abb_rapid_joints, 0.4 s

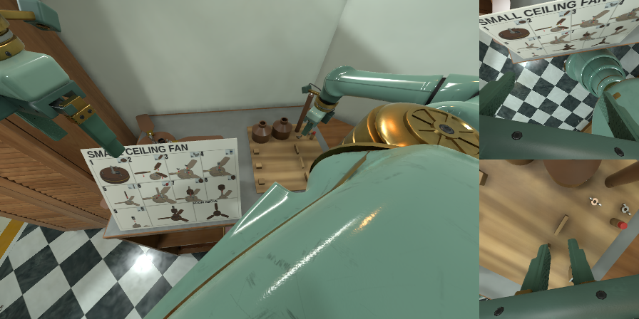R joints 100 117 -111 112 105 -81 17, 237 -576 944, 12 1 -99, 4 -100 0, 24. L joints 120 12 -89 92 153 -117 58, 404 -4 1208, 0 0 -100, -89 -46 0, 110. Torso joints 370. Base. Head -46 54. Camera 105 -52 1397, 41 -42 -81, -72 -70 0
T_ROB_R: MoveAbsJ [100.3,116.9,-111.4,112.0,105.4,-81.1,17.3], vmax, fine, tool0;
T_ROB_R: g_MoveTo 24.4;
T_ROB_L: MoveAbsJ [119.9,11.6,-88.8,92.3,153.3,-116.6,58.1], vmax, fine, tool0;
T_ROB_L: g_MoveTo 110.0;
Set_torso [370.1];
Set_base [0.0,0.0,0.0];
Set_head [-45.8,54.4];

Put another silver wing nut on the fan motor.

T_ROB_R: MoveAbsJ [103.7,115.9,-112.2,93.8,111.0,-80.7,3.4], vmax, fine, tool0;
T_ROB_L: MoveAbsJ [120.0,11.6,-88.8,92.2,153.3,-116.7,58.1], vmax, fine, tool0;
Set_base [-0.1,-0.1,0.0];
